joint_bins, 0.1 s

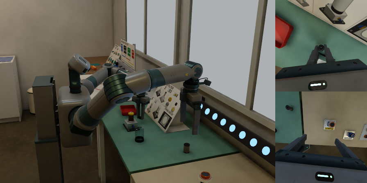R joints -21 133 28 85 129 -93 15, 540 -480 338, 0 0 -100, 0 -100 0, 128. L joints 107 58 -108 120 -84 82 100, 514 312 48, -1 0 -100, 65 -76 -1, 26. Torso joints 551. Base. Camera 39 -1575 890, 22 92 -31, 97 -23 0

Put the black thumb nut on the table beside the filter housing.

128 128 128 129 128 129 128 255 127 128 125 128 126 125 128 0 129 128 128 128
